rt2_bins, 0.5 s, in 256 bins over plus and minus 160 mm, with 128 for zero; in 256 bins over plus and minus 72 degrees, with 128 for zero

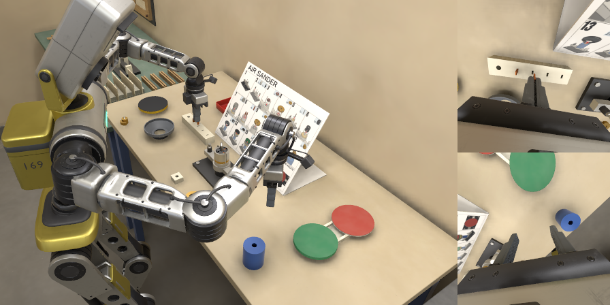R 516 -182 162, 0 0 -100, -35 -94 0, 64. L 398 362 71, 0 0 -100, 27 -96 0, 2. Base. Camera 220 -947 934, 18 77 -62, 97 -22 0

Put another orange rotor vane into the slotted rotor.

0 128 128 128 128 128 128 106 133 88 151 128 128 93 255 128 128 128
